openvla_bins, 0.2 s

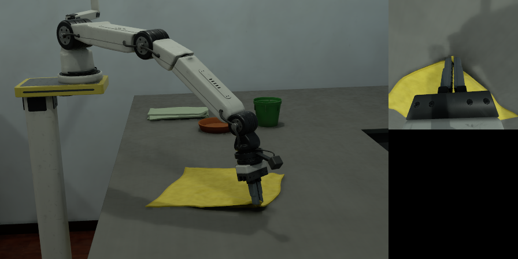R 155 170 1365, 19 98 10, -76 21 -62, 2. Camera 571, -3 -96 -27

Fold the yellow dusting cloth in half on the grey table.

131 100 135 140 124 136 0
